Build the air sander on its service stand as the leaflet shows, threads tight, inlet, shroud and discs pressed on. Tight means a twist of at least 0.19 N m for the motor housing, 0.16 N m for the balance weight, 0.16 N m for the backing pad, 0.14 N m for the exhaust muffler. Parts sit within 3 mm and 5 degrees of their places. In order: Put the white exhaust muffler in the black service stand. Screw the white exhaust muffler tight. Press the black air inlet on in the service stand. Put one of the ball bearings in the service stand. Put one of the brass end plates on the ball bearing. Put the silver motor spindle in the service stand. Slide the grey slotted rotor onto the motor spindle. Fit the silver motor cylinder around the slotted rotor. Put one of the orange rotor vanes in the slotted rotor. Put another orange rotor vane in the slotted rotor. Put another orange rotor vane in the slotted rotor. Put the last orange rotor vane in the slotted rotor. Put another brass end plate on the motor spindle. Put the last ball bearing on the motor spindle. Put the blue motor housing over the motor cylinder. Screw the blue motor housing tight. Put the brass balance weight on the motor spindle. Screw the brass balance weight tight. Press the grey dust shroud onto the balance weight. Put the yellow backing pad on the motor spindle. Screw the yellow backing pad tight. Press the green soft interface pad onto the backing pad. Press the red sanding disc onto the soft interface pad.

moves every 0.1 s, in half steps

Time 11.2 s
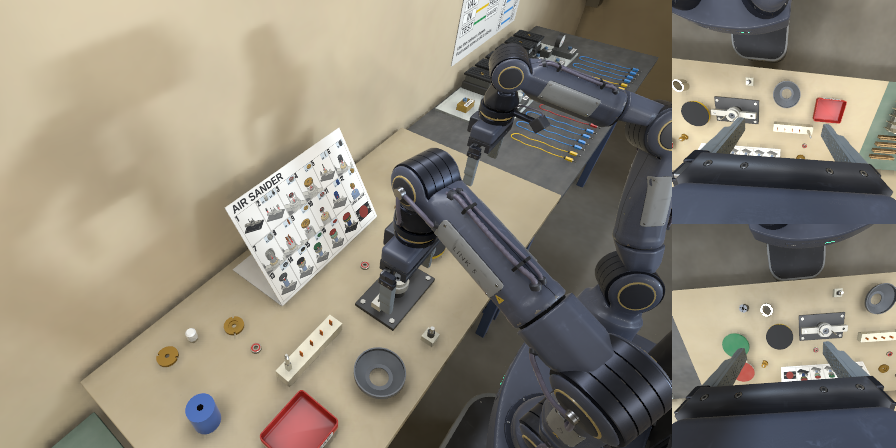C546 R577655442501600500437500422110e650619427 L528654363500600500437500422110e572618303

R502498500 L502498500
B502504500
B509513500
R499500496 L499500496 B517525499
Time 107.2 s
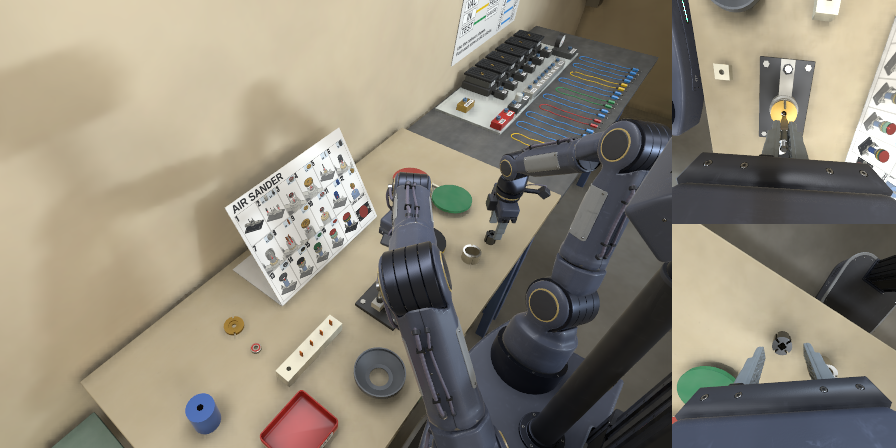C546 R610731467501600500492500400055e632620413 L537711422500600500423500564010e526629348

L501502496
L499504496500500498500
L500506498
L500508500
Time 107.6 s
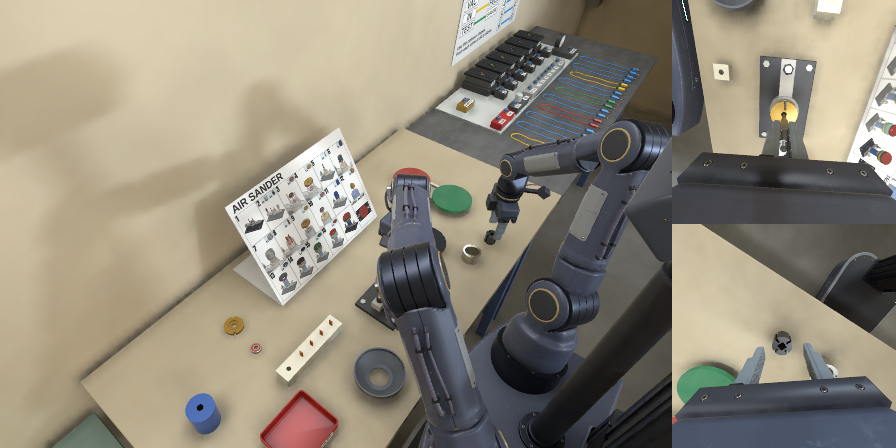C546 R610731467501600500492500400055e632620413 L537712422501600500423501564010e526630348

L502510498
L501510496
L501510496
L499508496
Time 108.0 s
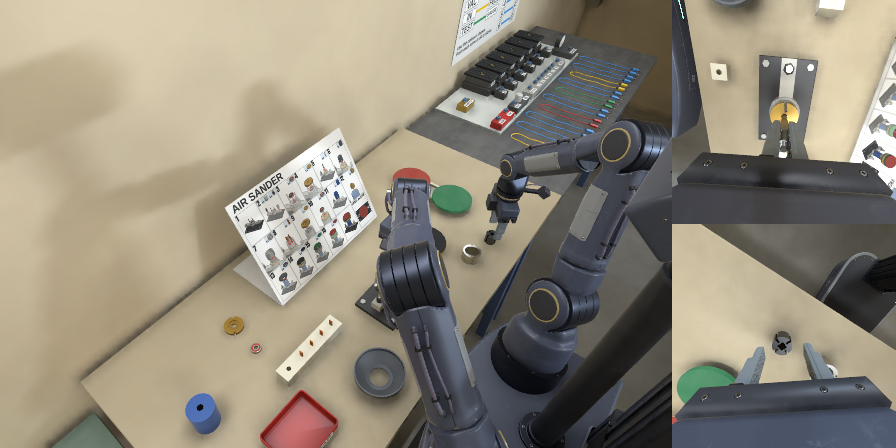C546 R610731467501600500492500400055e632620413 L537715422501600499423501564010e526630349

L499506496
L502508498
L502510498
L500510498
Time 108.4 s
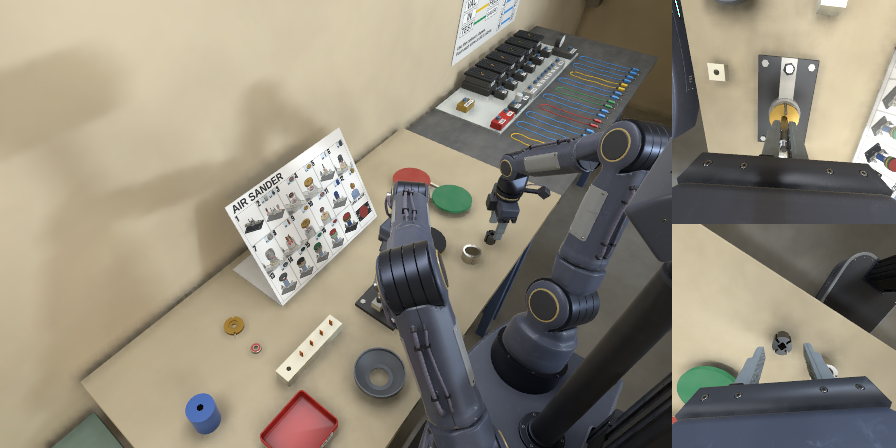C546 R610731467501600500492500400055e632620413 L537717422501600499423501564010e526631350

L500508498
L500510498
L502510498
L502512498
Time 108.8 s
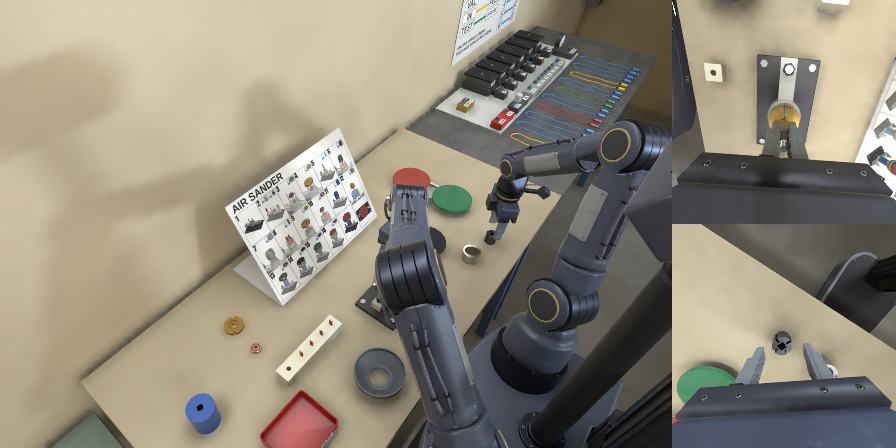C546 R610731467501600500492500400055e632620413 L537719422501600499423501564010e525631351

L502510498
L502510500
L502510500
L502498498
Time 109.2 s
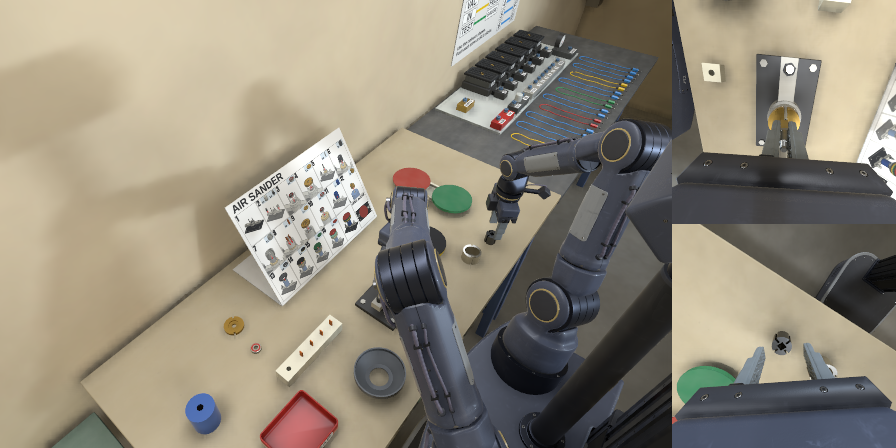C546 R610731467500600500492500400055e632620413 L537720422500600499423501564010e525632351

hold
hold
hold
hold
hold
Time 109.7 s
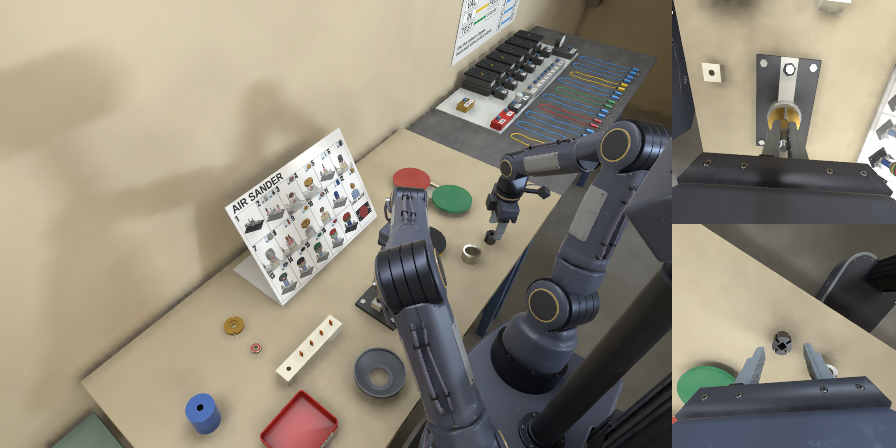C546 R610731467501600500492500400055e632620413 L537720422500600499423501564010e525632351

R500512500 L502498500500500500514
R500524502 L502498500502500500509
R500530500
R500528498
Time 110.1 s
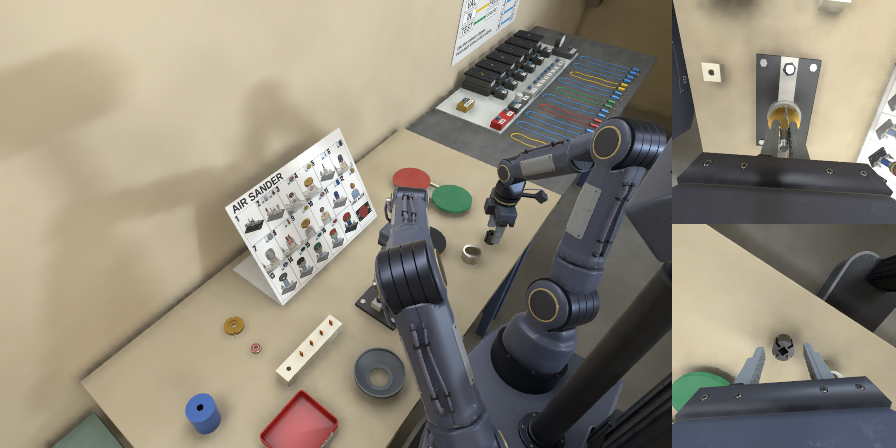C546 R610736468501600500492500400055e630621416 L537720422500600500423500564020e525631351

R500524498
R498516500 L499500496500500500500
hold
R500500498
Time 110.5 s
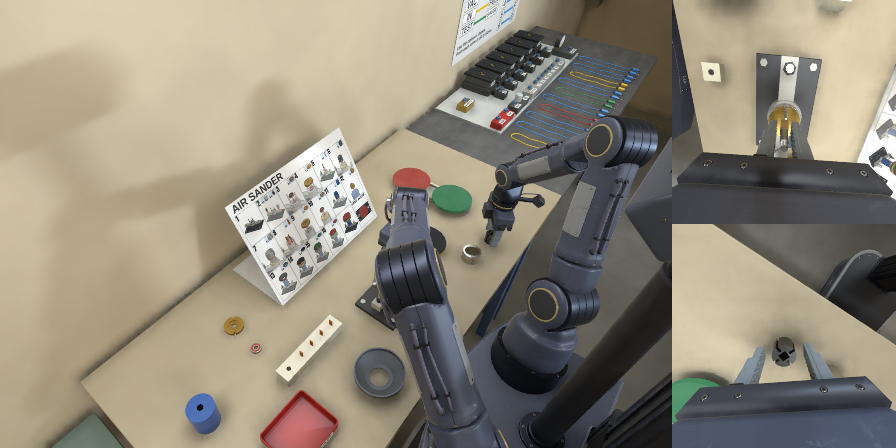C546 R610739468501600500492500400055e629622420 L537720422500600500423501564019e525631351

R502498498500500500466 L500498498
hold
hold
hold
hold
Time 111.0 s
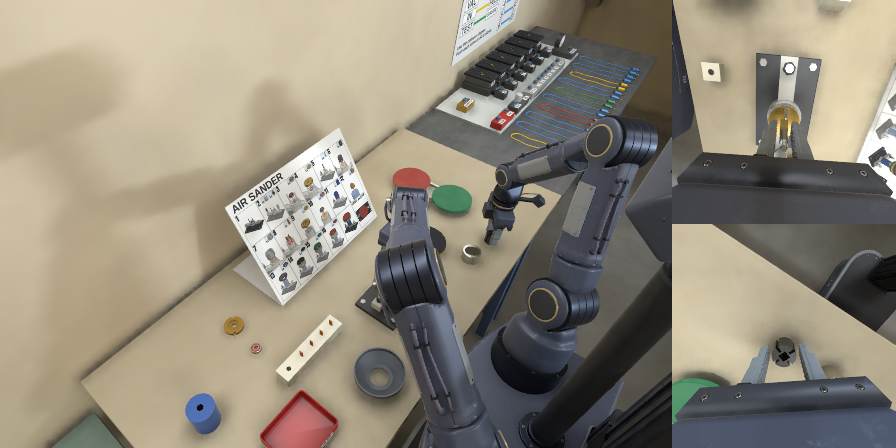C546 R610739468501600499492499400035e629622420 L537720422500600500423501564019e525631351

hold
hold
hold
R499472496 L501472496
R494446493 L499444496
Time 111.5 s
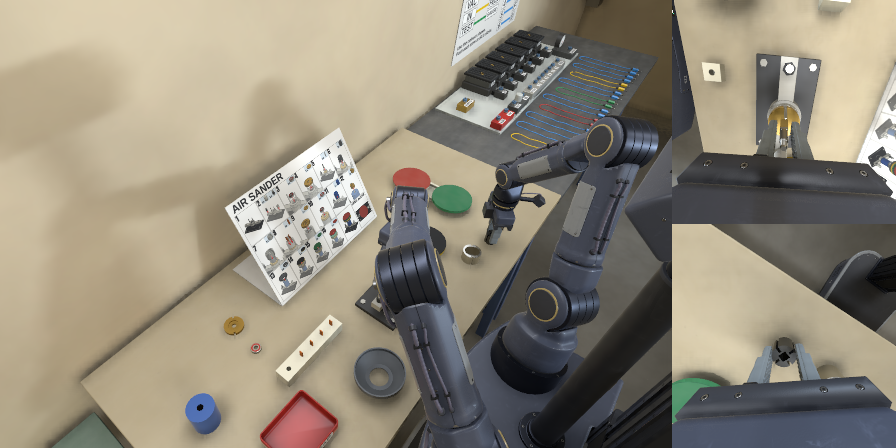C546 R610738468501600499492499400032e629621418 L537719422500600500423501564019e526631350

R475432479502496500500 L499424494
R451434463502492500500 L494420491500496500500
R433444453500488500500 L476432483500482500500
R422454449498486500500 L455452472500464500500
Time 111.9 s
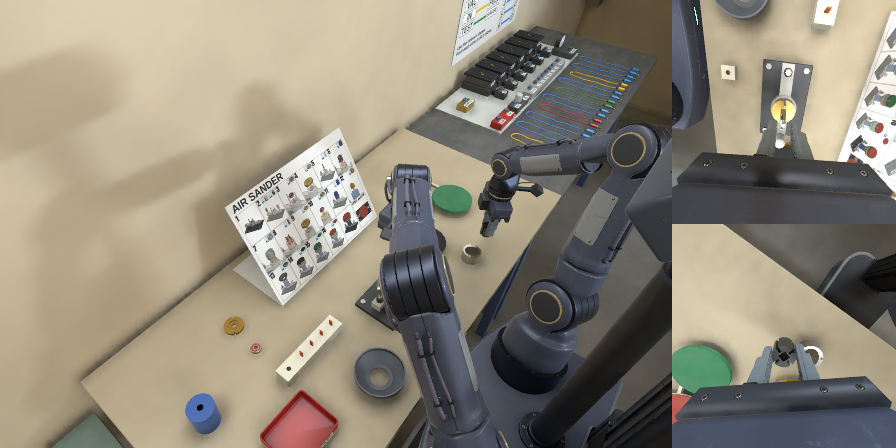C546 R600724462501600500498500400032e634619408 L534703420500600500419500559019e526627344

R418458448498486500500 L437478460500448500500
R418456448500486500500 L426500450500438500503
R418454448500486502500 L419510443500434500500
R422454449500486502500 L421514443500434500500
